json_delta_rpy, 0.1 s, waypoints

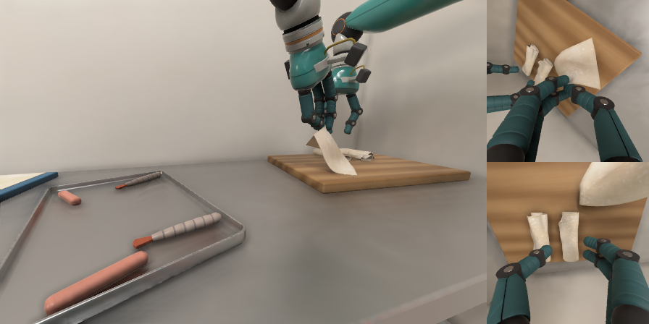R 601 -427 951, 0 0 -100, 10 99 0, 47, tips 0 -33 145, 12 31 146, -12 31 147. L 511 -299 963, 22 -48 -85, -36 77 -53, 0, tips 0 2 145, 12 -6 147, -12 -3 146. Base. Head -18 12. Camera 185 -29 969, 93 -30 -21, -31 -95 0

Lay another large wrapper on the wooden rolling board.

{"right": {"rotation": {"roll": -0.4, "pitch": -0.1, "yaw": 0.0}, "grip": 0.38, "thumb": {"thumb_x": 0.0, "thumb_y": 0.1, "thumb_z": 0.0}, "index": {"index_x": 0.0, "index_y": 0.2, "index_z": 0.0}, "middle": {"middle_x": 0.0, "middle_y": 0.7, "middle_z": 0.0}}, "left": {"position": {"x": 1.0, "y": 3.9, "z": -3.4}, "rotation": {"roll": -0.3, "pitch": -0.1, "yaw": 0.0}, "thumb": {"thumb_x": 0.0, "thumb_y": -5.6, "thumb_z": -2.7}, "index": {"index_x": 0.0, "index_y": 6.3, "index_z": -2.5}, "middle": {"middle_x": 0.0, "middle_y": 1.8, "middle_z": -0.7}}, "base": {"forward": 0.4, "left": 0.1, "turn_left": 0.0}}
